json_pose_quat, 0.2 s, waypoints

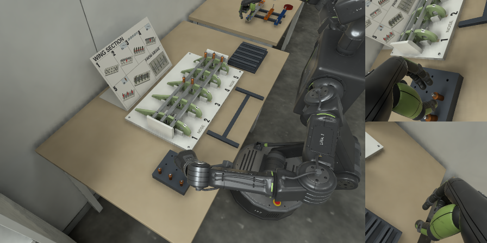R 474 -445 184, 0 1 -100, 100 -1 0, 11, tips 15 28 125, 15 65 126, 7 43 74, -10 40 66, -22 39 60. L 391 527 75, 7 -1 -100, -65 76 -6, 26, tips 15 -27 125, 24 -67 125, 6 -67 125, -10 -40 66, -21 -39 59. Base. Camera 239 909 884, 26 -56 -78, -90 -43 0
{"right": {"position": [0.474, -0.445, 0.184], "rotation": [0.002, -0.711, -0.703, -0.002], "gripper": 0.011, "thumb": [0.015, 0.028, 0.125], "index": [0.015, 0.065, 0.126], "middle": [0.007, 0.043, 0.074], "ring": [-0.010, 0.040, 0.066], "little": [-0.022, 0.039, 0.060]}, "left": {"position": [0.391, 0.527, 0.075], "rotation": [0.031, -0.347, 0.937, -0.018], "gripper": 0.026, "thumb": [0.015, -0.027, 0.125], "index": [0.024, -0.067, 0.125], "middle": [0.006, -0.067, 0.125], "ring": [-0.010, -0.040, 0.066], "little": [-0.021, -0.039, 0.059]}, "base": [0.000, 0.000, 0.000]}

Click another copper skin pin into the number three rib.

{"right": {"middle": [0.006, 0.044, 0.074], "ring": [-0.010, 0.040, 0.065], "little": [-0.021, 0.039, 0.059]}, "left": {"position": [0.392, 0.527, 0.062], "rotation": [0.031, -0.343, 0.939, -0.019], "gripper": 0.027, "thumb": [0.015, -0.026, 0.125], "middle": [0.006, -0.068, 0.125], "ring": [-0.010, -0.041, 0.066]}}
